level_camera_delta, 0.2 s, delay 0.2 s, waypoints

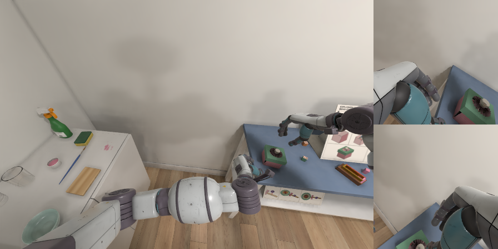R 458 472 410, -6 100 3, -23 -4 97, 34, tips 21 31 153, 29 85 155, 6 85 154. L 325 596 340, 78 56 28, 42 -13 -90, 36, tips 21 -29 154, 30 -86 155, 6 -86 154. Base. Camera 667, 0 69 73, 100 0 0

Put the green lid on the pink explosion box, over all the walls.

R500496500499500500501t500500500i500500500m500500500 L498500499499501501499t500500500i500500500m500500500 B500499500
